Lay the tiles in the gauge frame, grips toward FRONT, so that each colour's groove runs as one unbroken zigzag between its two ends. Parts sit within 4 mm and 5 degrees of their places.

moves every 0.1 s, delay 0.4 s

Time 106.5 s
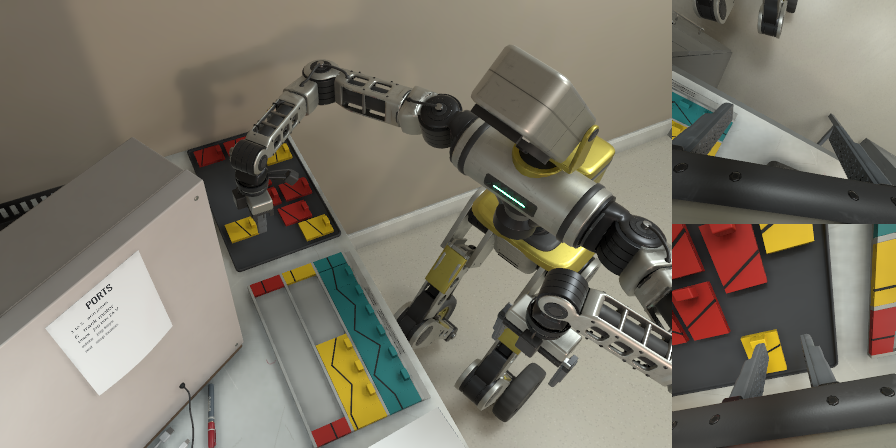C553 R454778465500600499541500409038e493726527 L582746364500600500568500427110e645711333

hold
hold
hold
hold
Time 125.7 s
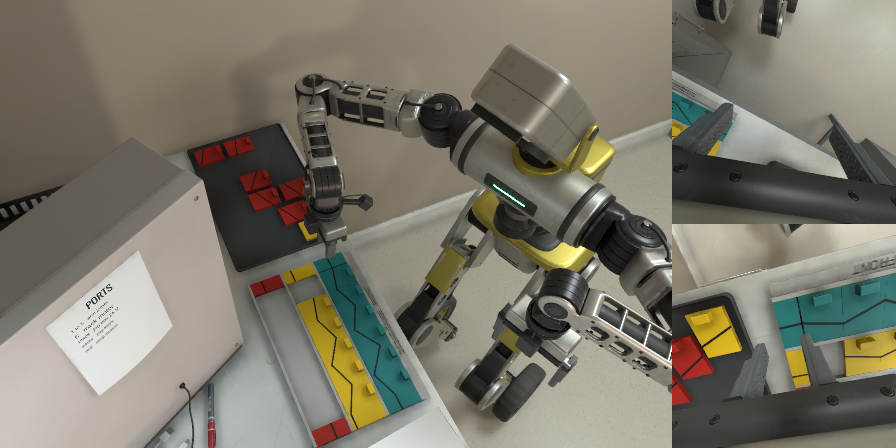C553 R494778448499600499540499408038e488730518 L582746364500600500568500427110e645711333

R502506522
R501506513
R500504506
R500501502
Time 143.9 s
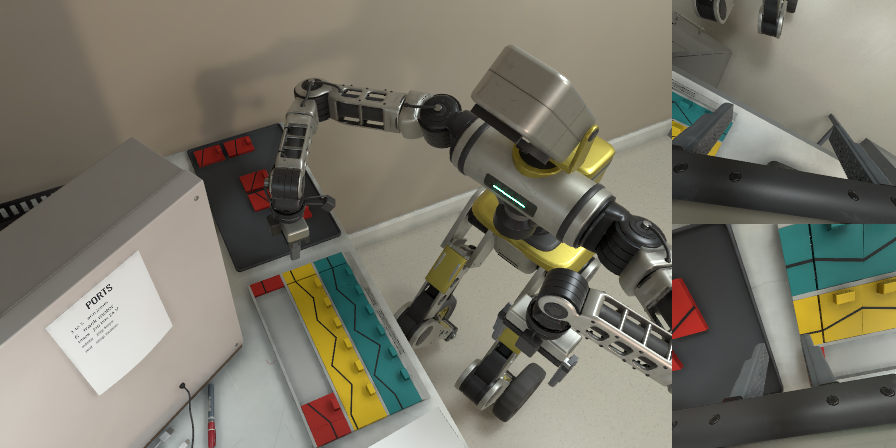C553 R474778447499600498540499408038e489731519 L582746364500600500568500427110e645711333

R485501552
R485500552
R484500551
R484501550
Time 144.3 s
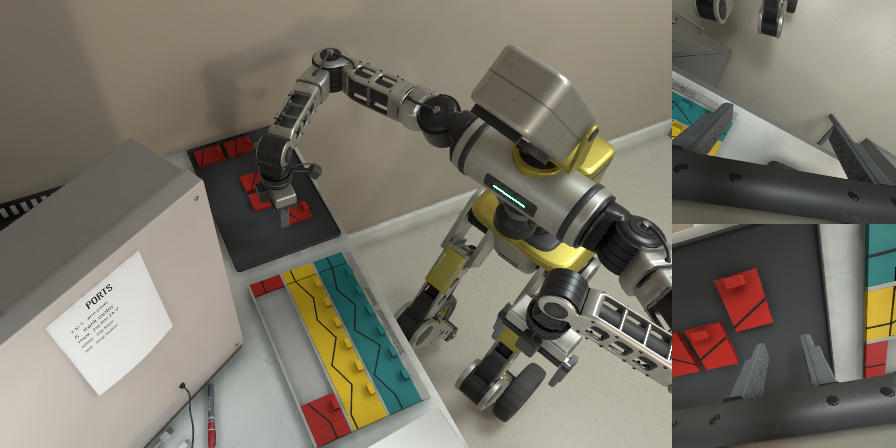C553 R467778470500600499540499408038e499722536 L582746364500600500568500427110e645711333

R487504543
R490505535
R493506524
R496506514501499500500
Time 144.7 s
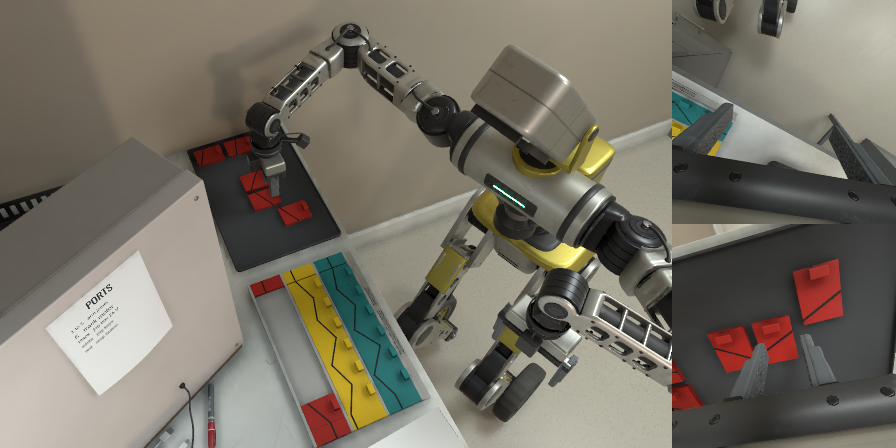C553 R460778493500600499540499408038e510714545 L582746364500600500568500427110e645711333

R498504506
hold
hold
hold
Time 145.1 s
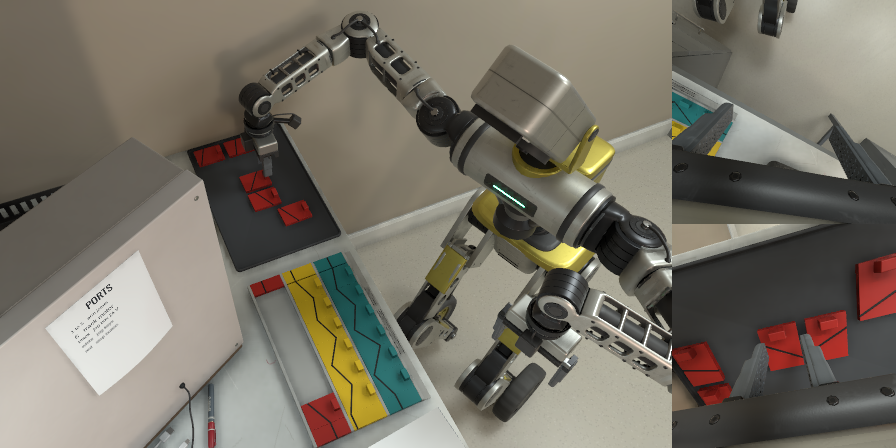C553 R456780509500600499540499408038e514710548 L582746364500600500568500427110e645711333

R501505499
R501511499
R500514499
R500513500
R500511500
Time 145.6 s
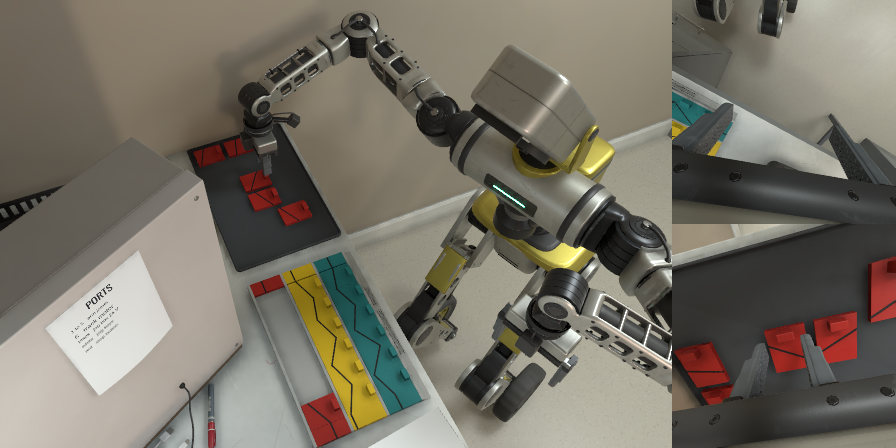C553 R455781510500600500541500409038e515710548 L582746364500600500568500427110e645711333

R500508500
hold
hold
R500500500500500500462
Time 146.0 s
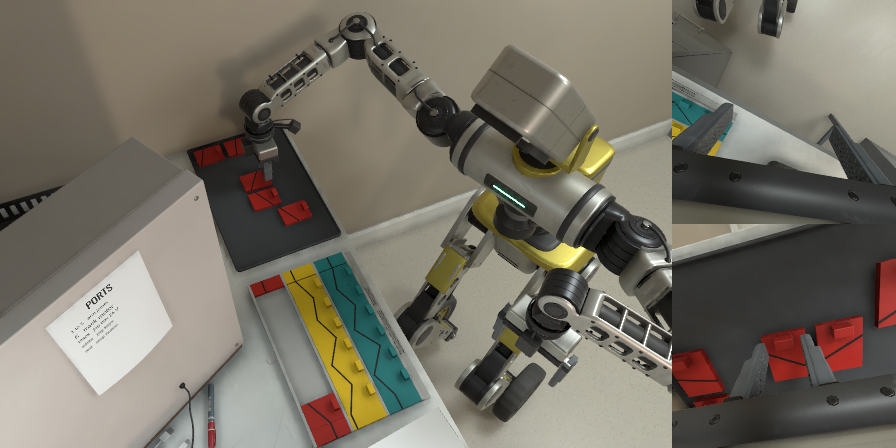C553 R456786510500600500541500409038e513711548 L582746364500600500568500427110e645711333

hold
hold
hold
hold
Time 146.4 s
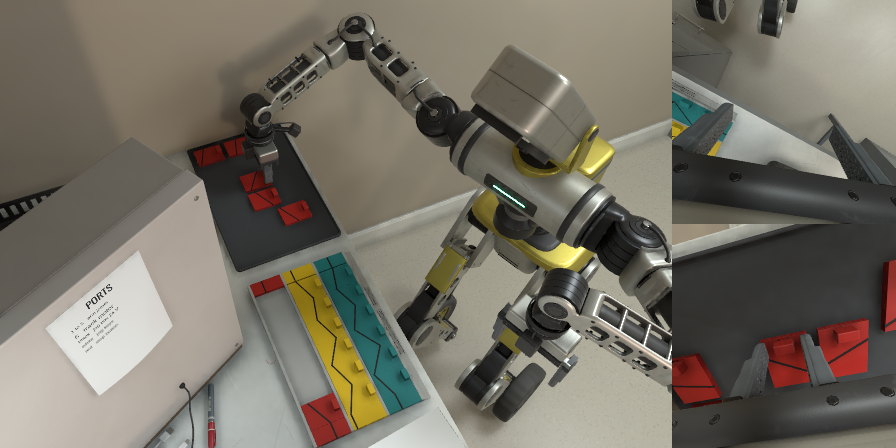C553 R456788510500600500541500409038e513711548 L582746364500600500568500427110e645711333

hold
R500494499
R501487497
R503482489
R506481480499501501500
R509486466
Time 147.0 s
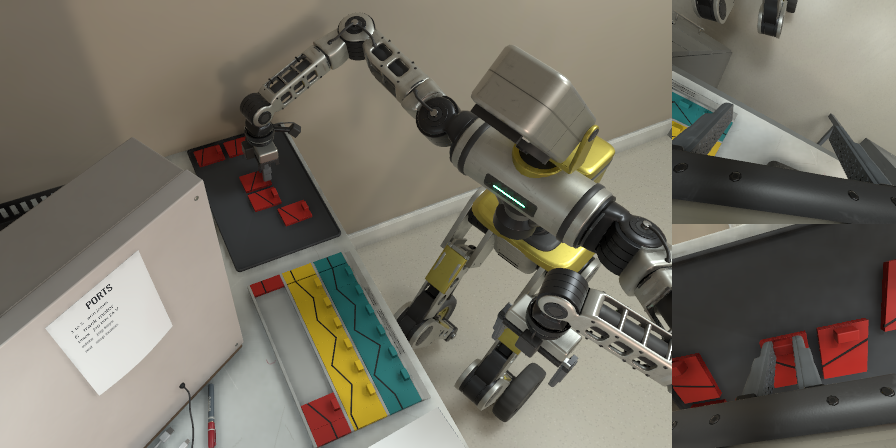C553 R456788510500600500541500409021e513711548 L582746364500600500568500427110e645711333

R512493455500500501500
R514498449500499501500
R515500449499500501500
R515500450499500501500
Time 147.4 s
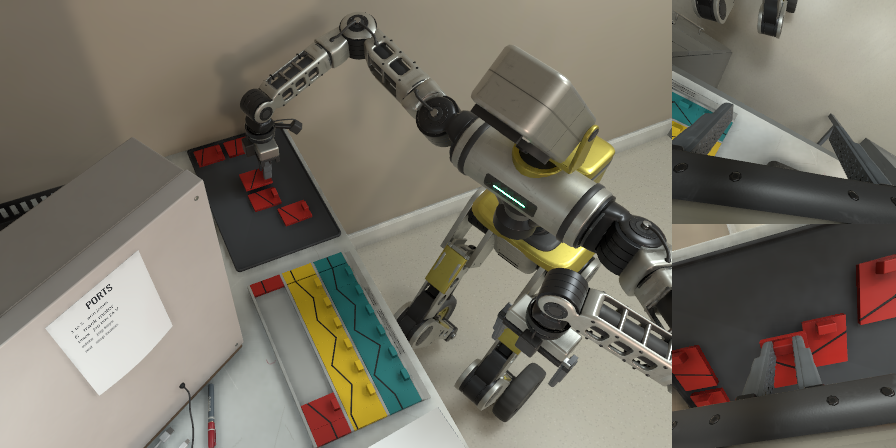C553 R457781505499600499540500408021e514711548 L582746364500600500568500427110e645711333

R514499450499500501500
R513499450499500501500e476519473
R513500450499500502500e476518469
R514501450e477518465
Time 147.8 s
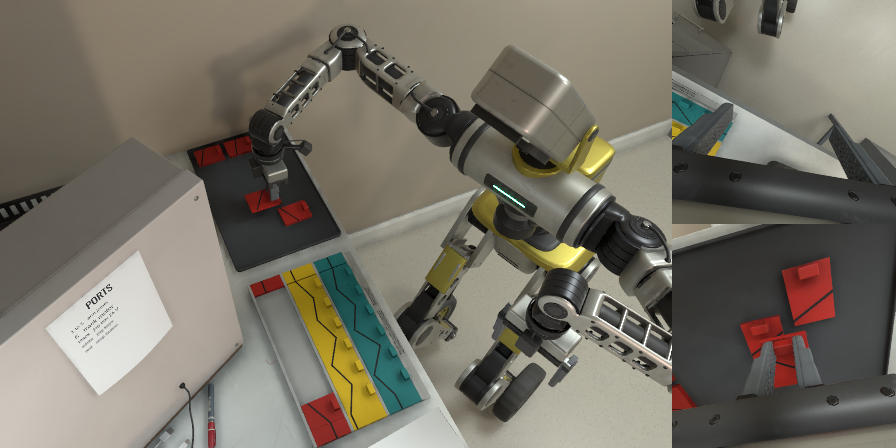C553 R463779484498600499540500408021e506716543 L582746364500600500568500427110e645711333

R514500450499500501500
R513499450499500501500
R513499450499500502500
R513499450
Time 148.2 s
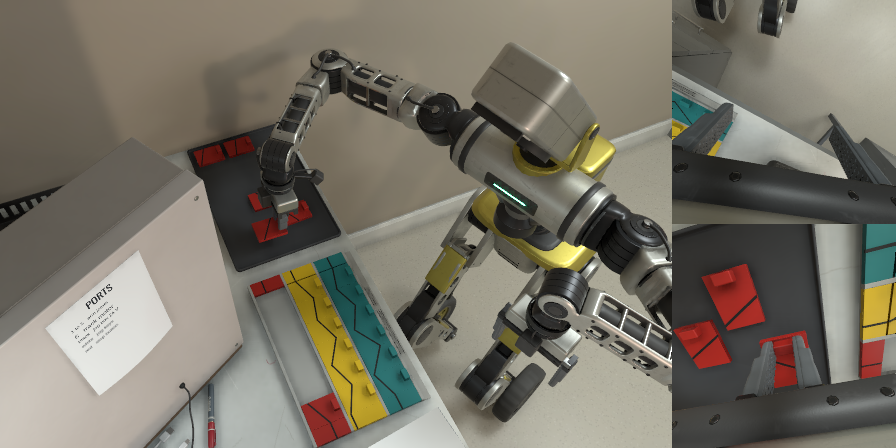C553 R469779462495600498540500408021e496725531 L582746364500600500568500427110e645710333

R514500450499500501500
R514501451498500501500e492507453
R514501451499500502500e495504453
R513500450499500502500
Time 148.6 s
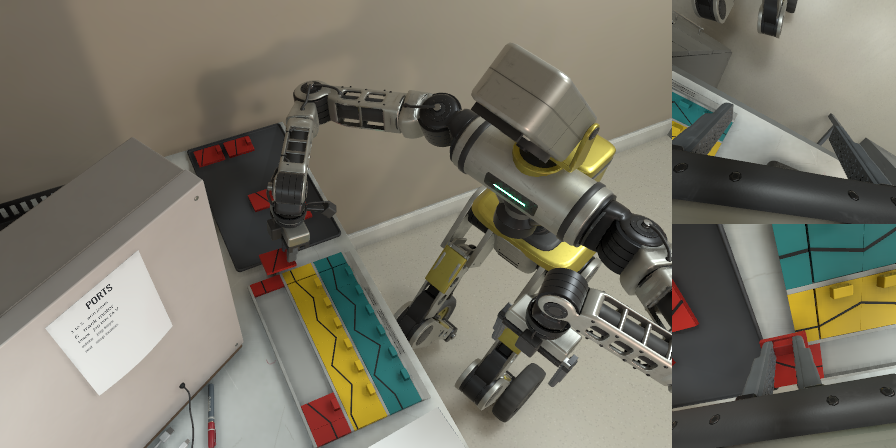C553 R475779440493600497540500408021e487733512 L582746364500600500568500427110e645710333

R514499449
R514500450499499501500
R514499450499500502500
R513499450
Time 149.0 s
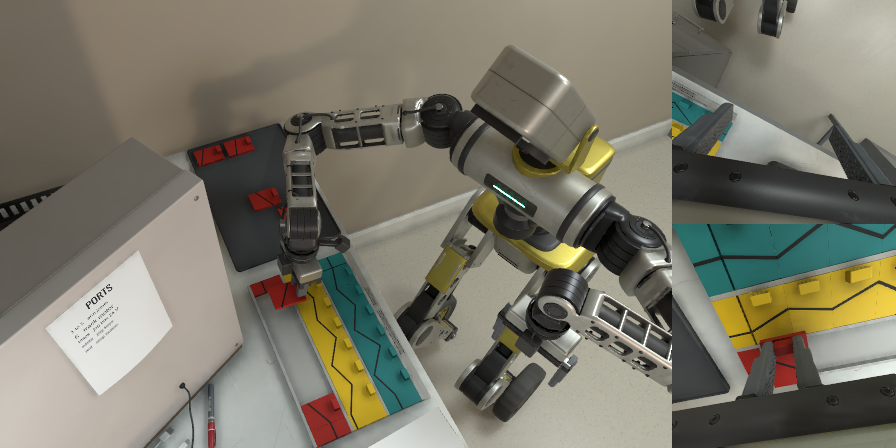C553 R481779418492600496540500408021e483737491 L582746364500600500568500427110e645711333

R513500451499500501500
R511502458498499501500
R509504467
R506505478499500501500
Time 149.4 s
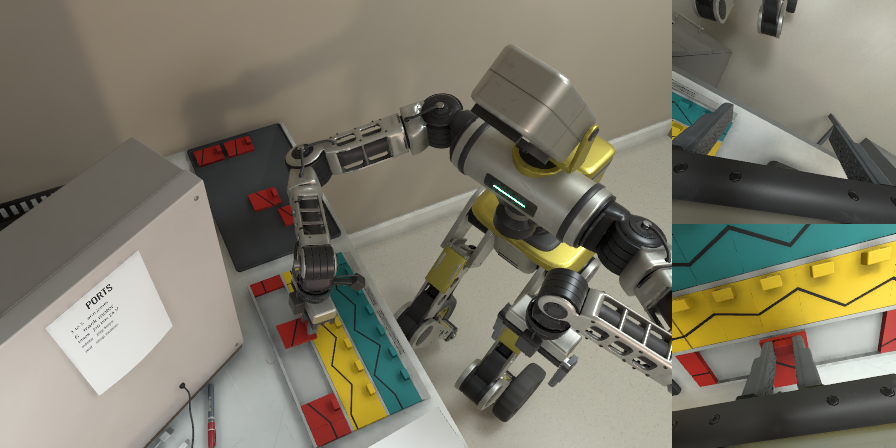C553 R487779395490599496540500408021e486738468 L582746364500600500568500427110e645711333

R503505487
R501503494
hold
hold
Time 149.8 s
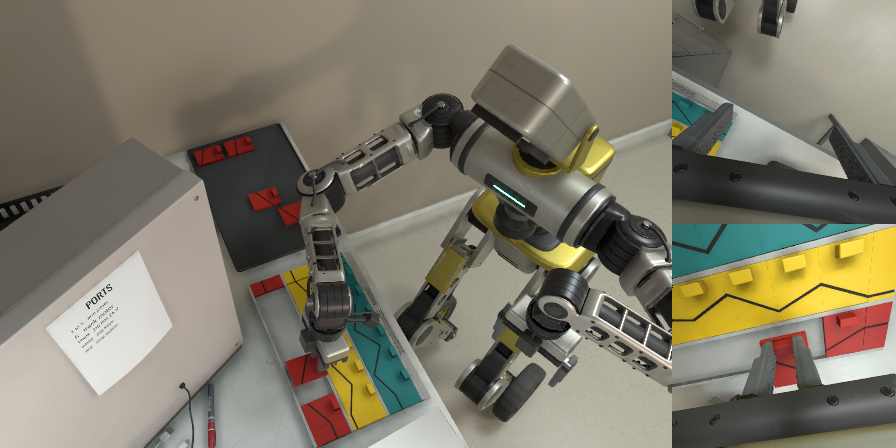C553 R492780377489599494540499408021e493737451 L582746364500600500568500427110e645711333

R499507500e499500501
R499513500500500501500e500503501
R500513500e501505501
R503510499
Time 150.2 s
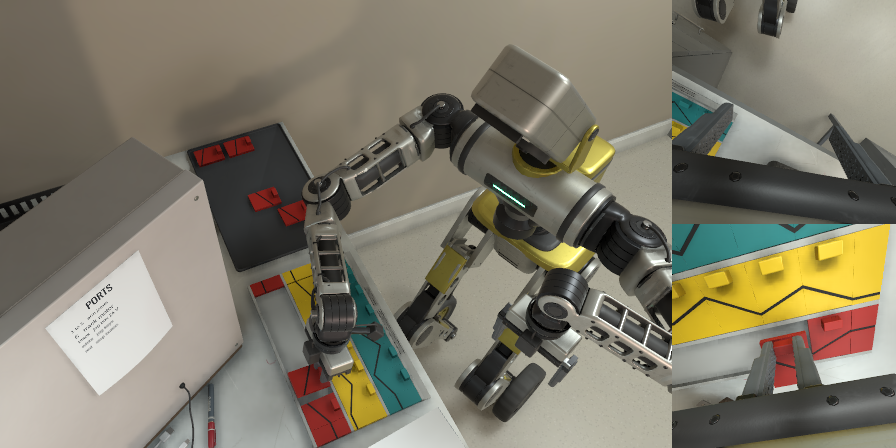C553 R493781373488599494540499408021e495737448 L582746364500600500568500427110e645711333

R506505497
R508502496500500499500
R505501497501500496500
R504502499503500492500
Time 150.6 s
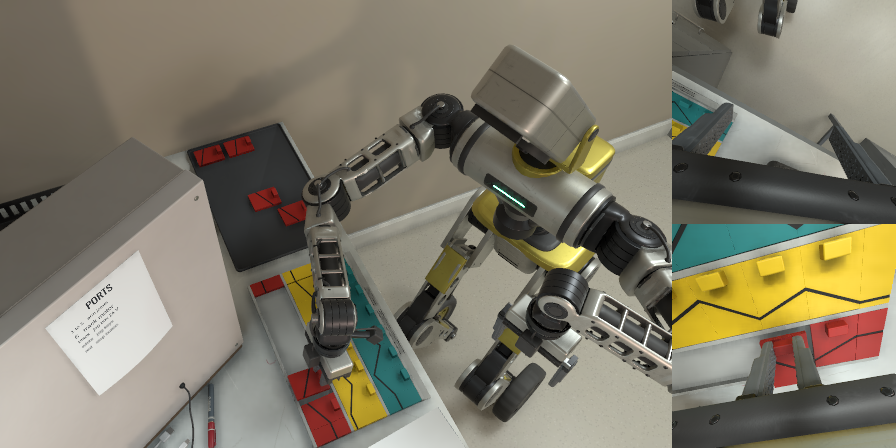C553 R493785373487599494540500408021e495738448 L582746364500600500568500427110e645711333

R503503500504500491500
R503503500503500492500
R502504500502500495500
hold
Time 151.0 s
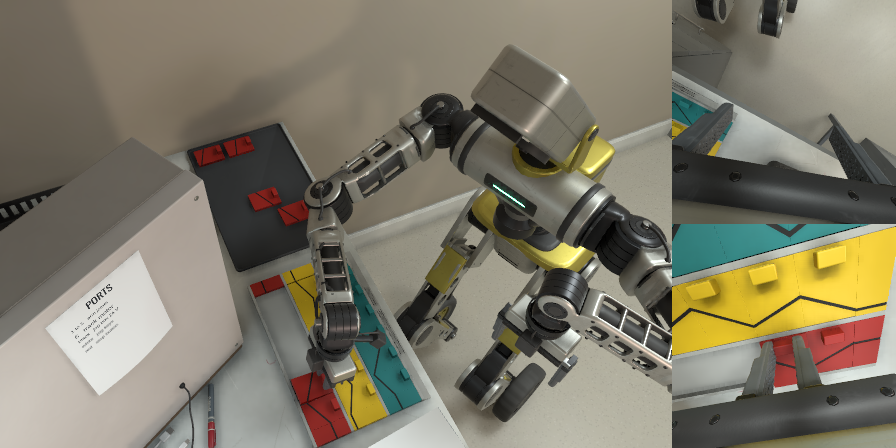C553 R494787372489599494540499408021e496739446 L582746364500600500568500427110e645711333

R502501500
hold
hold
R502501500500500499517
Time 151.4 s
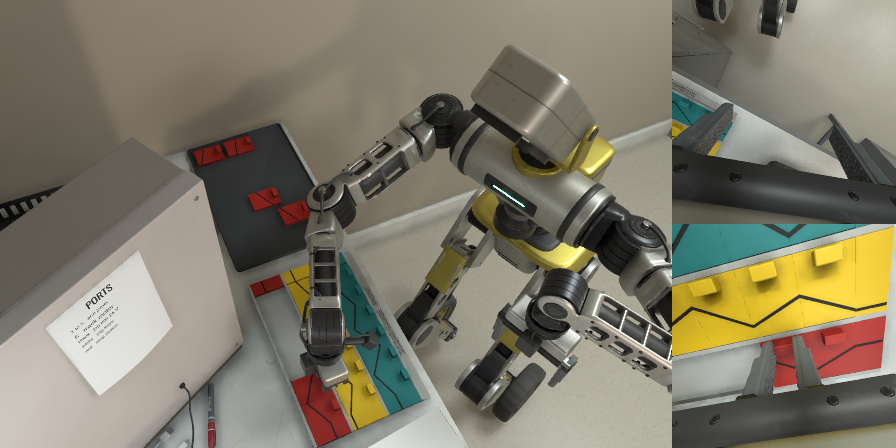C553 R494788372498600499540499408021e498739444 L582746364500600500568500427110e645711333

hold
hold
hold
hold
hold
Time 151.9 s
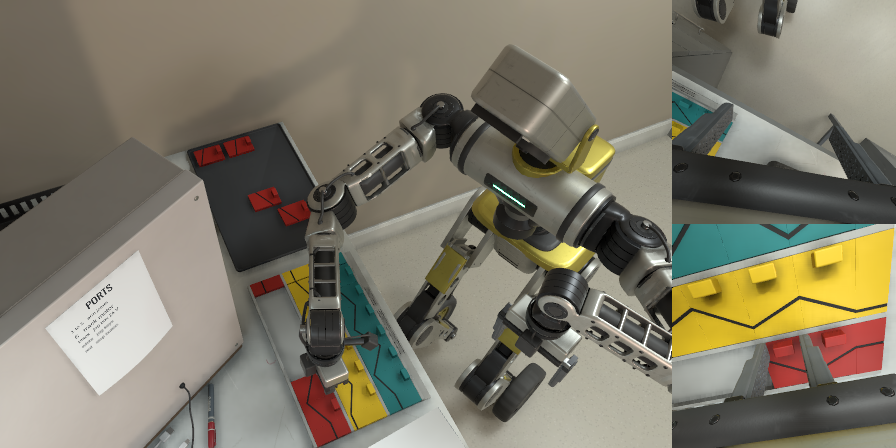C553 R494788372499600499540499408038e498739444 L582746364500600500568500427110e645711333

R500494501
R499487502
R497480508
R495477517
R492482531
R489490544e478500541
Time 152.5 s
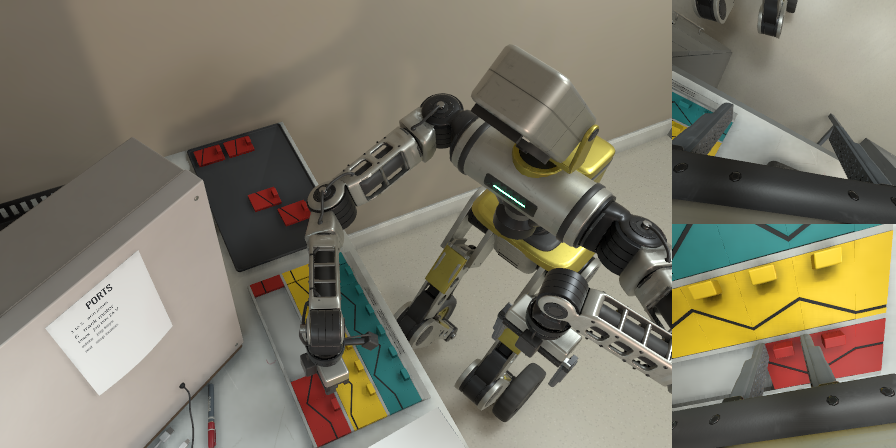C553 R495787372499600499540499408038e498739444 L582746364500600500568500427110e645711333

R487496550
R487499550
R488501550
R488502550
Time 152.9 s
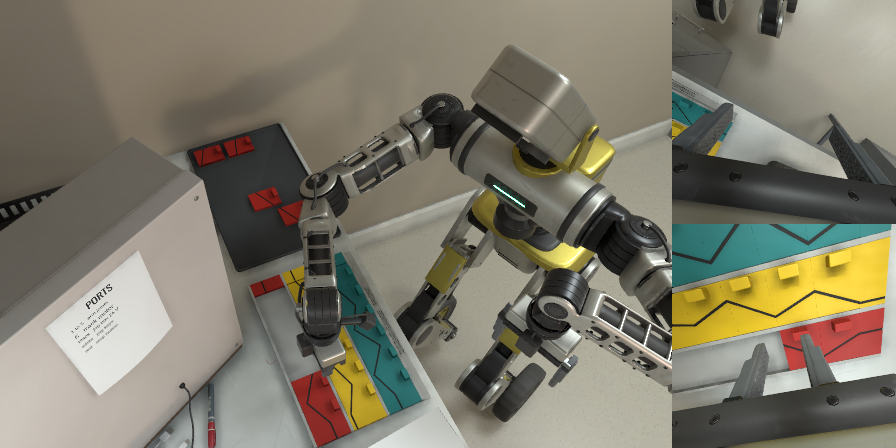C553 R492778379499600498540499408038e492737451 L582746364500600500568500427110e645711333

R487501550
R487501550
R487500550
R487500550
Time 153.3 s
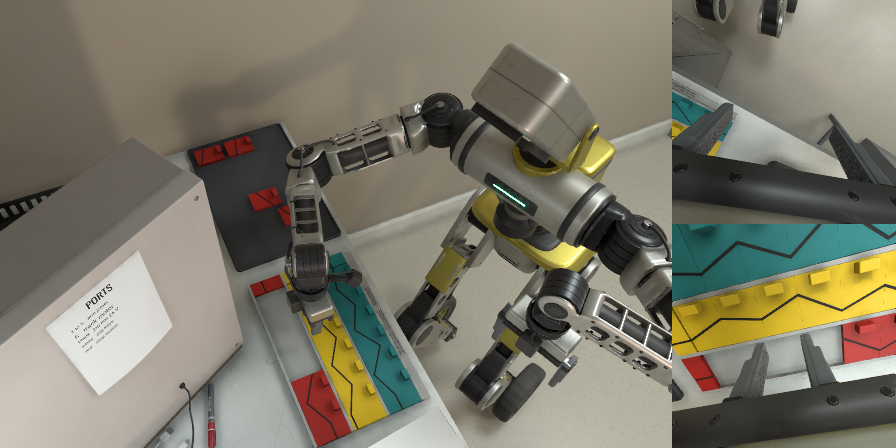C553 R487777401499600498540499408038e485738473 L582746364500600500568500427110e645710333

R487500549
R487501549
R487501549
R487500548
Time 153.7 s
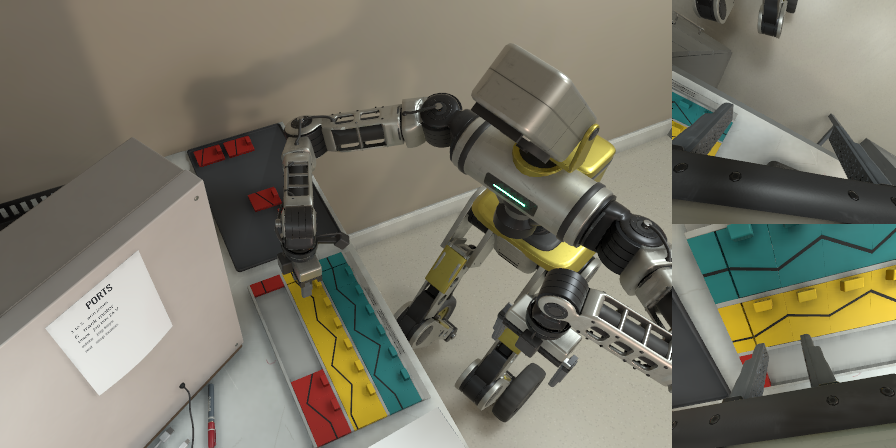C553 R481777424499600498540499408038e484737495 L582746364500600500568500427110e645710333

R486500549501500500500
R486500549
R487501549
R487501550
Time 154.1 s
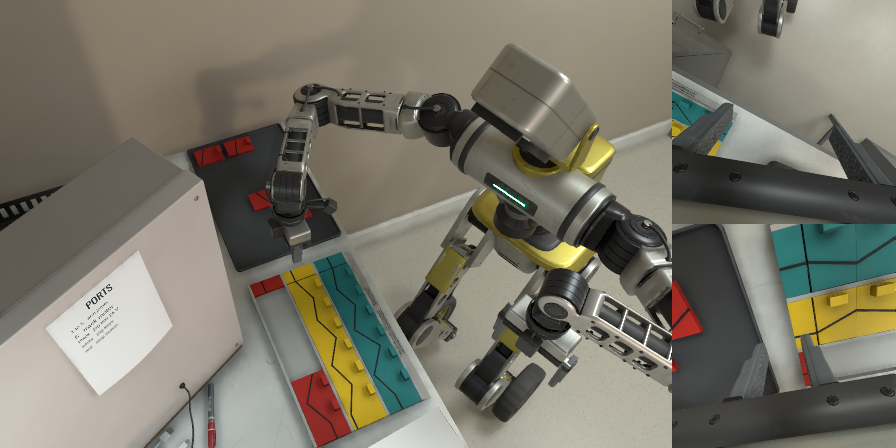C553 R475778445499600498540499408038e489733517 L582746364500600500568500427110e645710333

R487501550
R487502548e524480523
R489503542e520486517
R491504534
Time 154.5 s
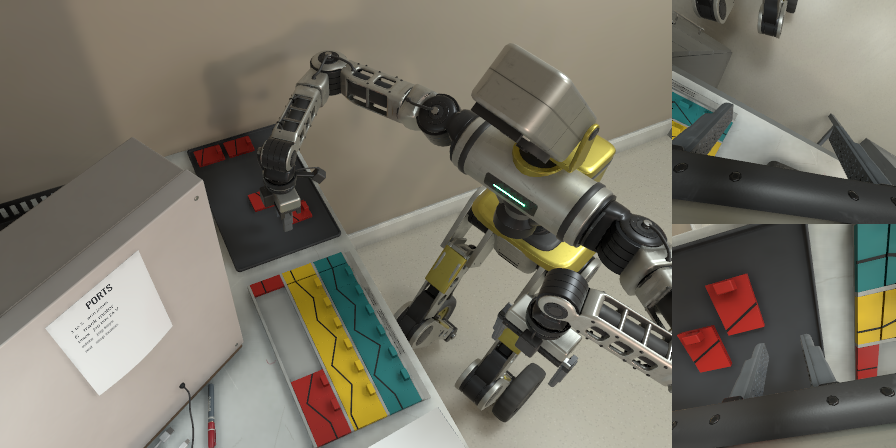C553 R470778467499600499540499408038e498723534 L582746364500600500568500427110e645710333

R494505523
R497506514
R498504506
hold
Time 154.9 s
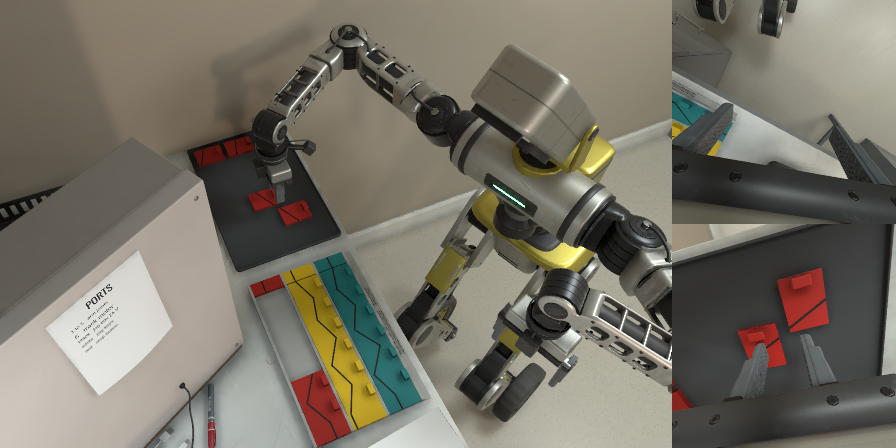C553 R464779488499600499540499408038e509714545 L582746364500600500568500427110e645711333

hold
hold
hold
R500505500
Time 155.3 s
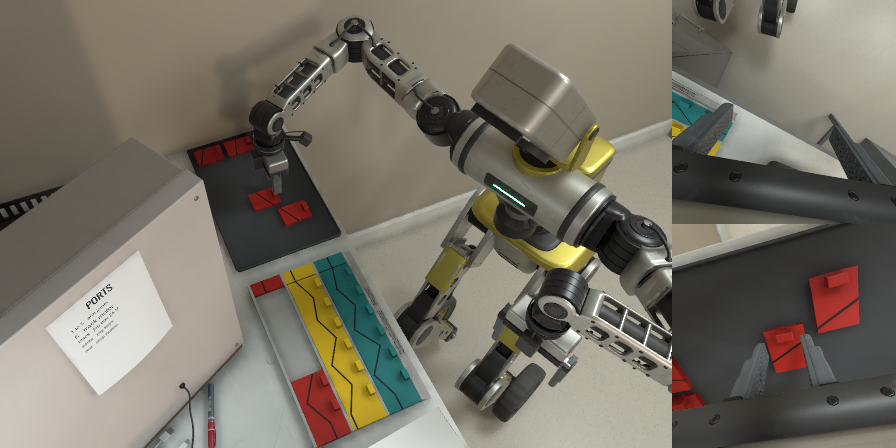C553 R462781495499600499540499408038e512712547 L582746364500600500568500427110e645710333

R500511500
R500514501
R500513501
R500510500
R500508499
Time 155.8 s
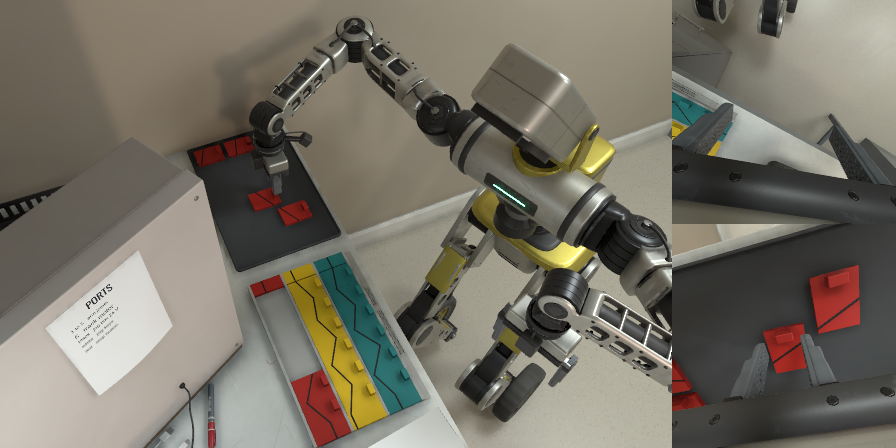C553 R462782495499600499540500408038e511712547 L582746364500600500568500427110e645710333

hold
hold
R500500500500500500462
hold
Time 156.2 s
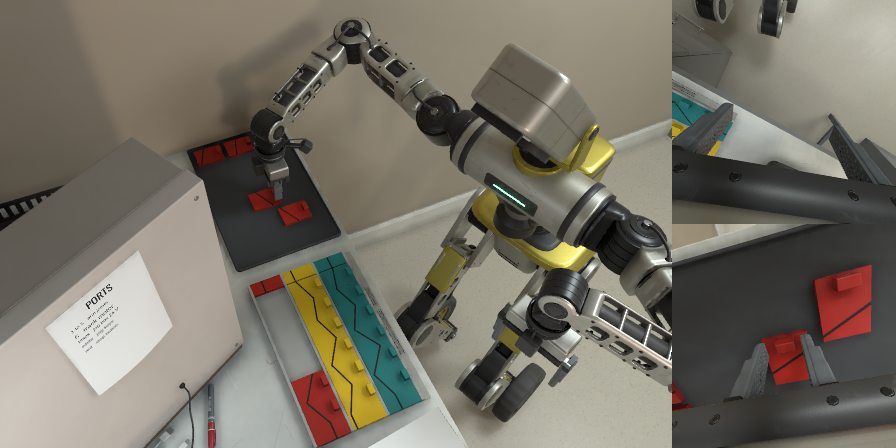C553 R462787495499600499540500408038e510713546 L582746364500600500568500427110e645710333

hold
hold
hold
hold
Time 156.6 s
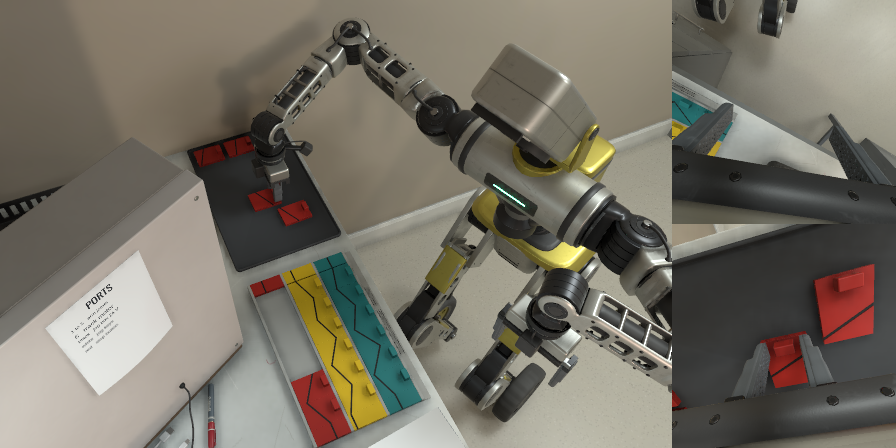C553 R462788495499600499540500408021e510713546 L582746364500600500568500427110e645710333

R500494500
R500487497
R503481488
R506481476
R509486463500500501500
R511493453499500502500
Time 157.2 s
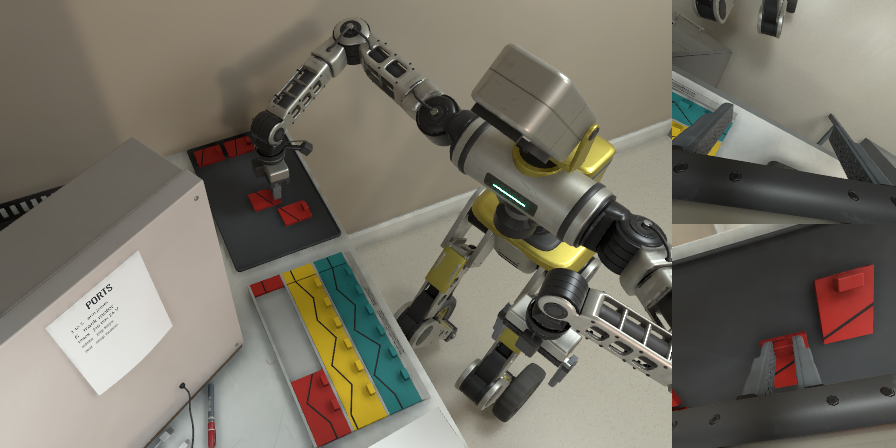C553 R462787495499600499540500408021e510713546 L582746364500600500568500427110e645710333

R512498448
R512500447499500501500
R511500447499500502500
R511500447499500502500
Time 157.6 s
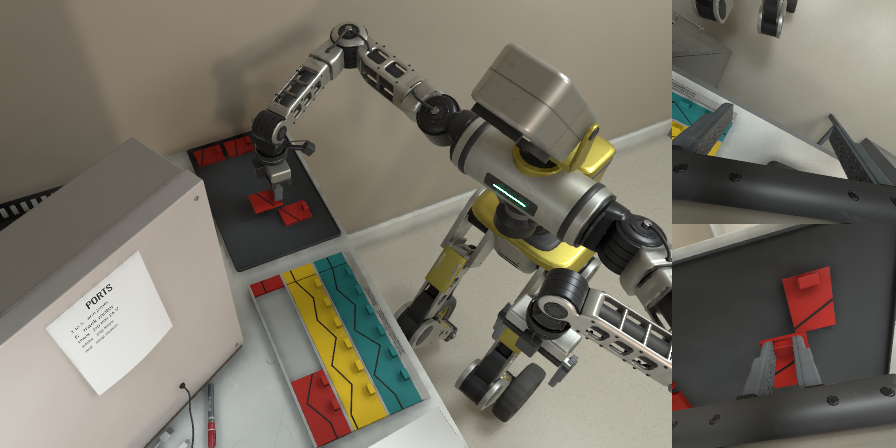C553 R465780485499600499540500408021e507715543 L582746364500600500568500427110e645710333

R512500447499500502500
R512500448499500502500
R512500448499500502500e483515454
R512500448
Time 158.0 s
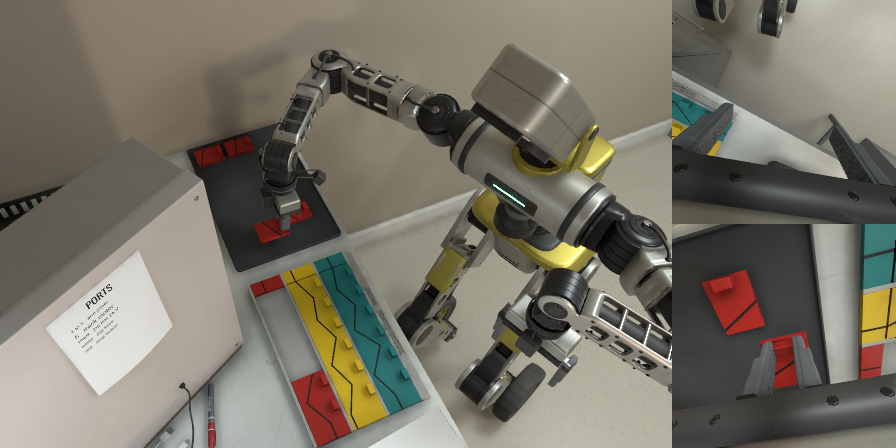C553 R470779462496600498540500408021e496726531 L582746364500600500568500427110e645710333

R512499448499499501500
R512500447498499502500
R512500447498500502500
R512500447499500502500
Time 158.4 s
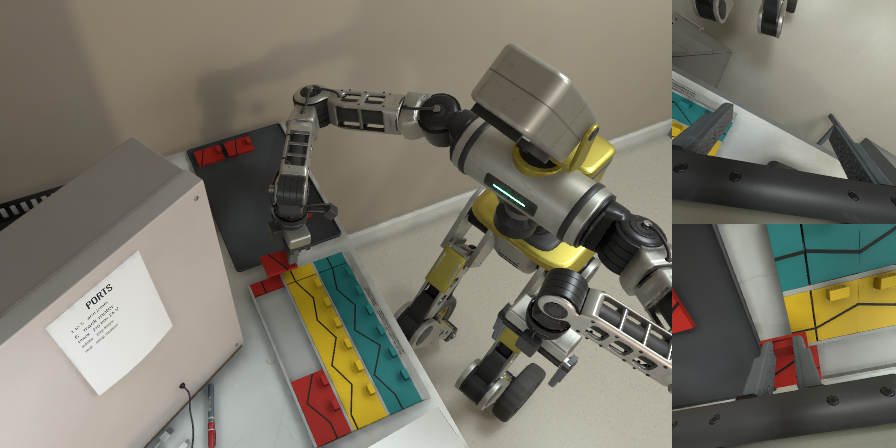C553 R475779438493600497540500408021e487735511 L582746364500600500568500427110e645711333

R512499447499500502500
R513500448499500502500
R511502455498500502500
R508504464
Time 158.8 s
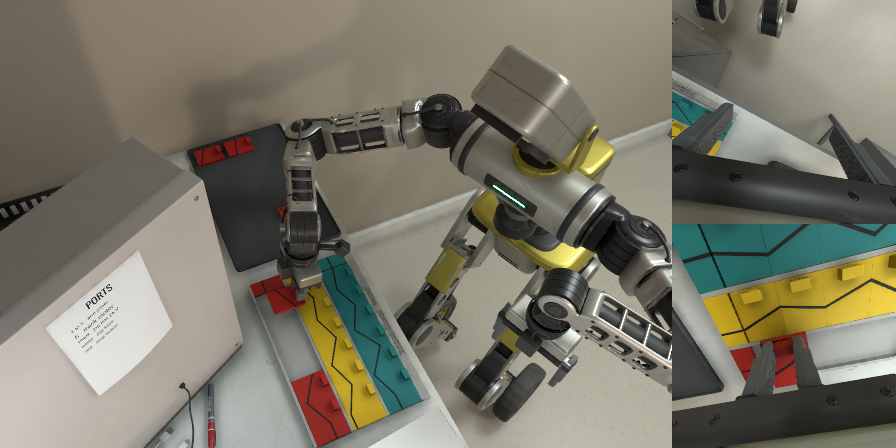C553 R480779415491600496540500408021e484739488 L582746364500600500568500427110e645711333

R505505476e507497479
R503505486
R502503494
hold
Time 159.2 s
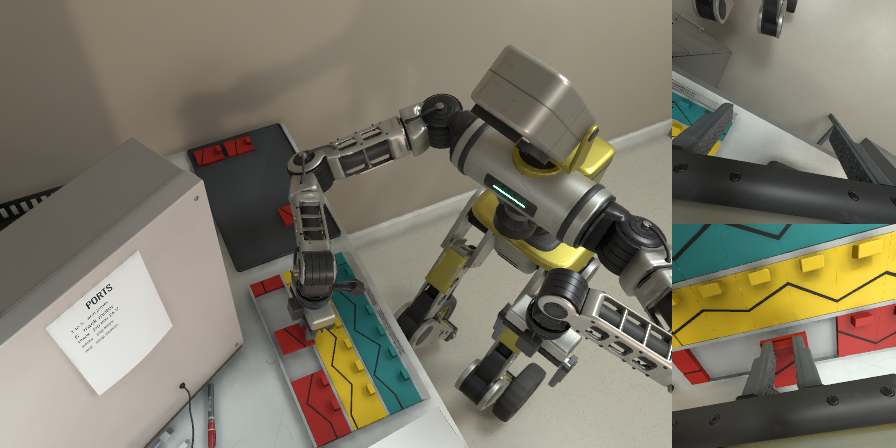C553 R486780393489599495540500408021e487740466 L582746364500600500568500427110e645711333

R500500500500500501500
hold
hold
R500506499
